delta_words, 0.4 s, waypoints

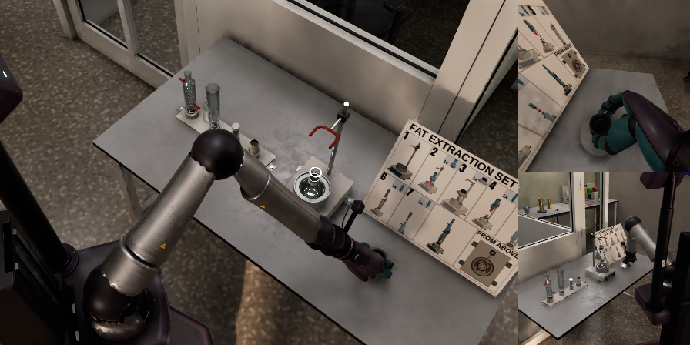R 349 1257 591, 40 82 41, 71 0 -70, 39, tips 15 20 124, 24 73 125, 6 73 125, -10 41 58, -21 40 53. Camera 1313, 3 83 56, 100 -3 0

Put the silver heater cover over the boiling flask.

R left 12 up 67 away 9 close 14t502523494i499487497m500488497r500501498l500500499
